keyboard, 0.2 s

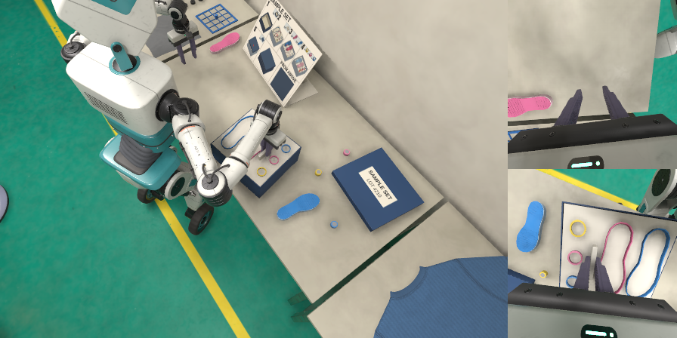R 62 1078 598, 0 100 1, -72 0 69, 12. L -292 1132 1128, 0 100 0, -78 0 -62, 51. Base. Camera 1214, 1 90 43, 100 -1 0

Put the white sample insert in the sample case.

R> f3 x11
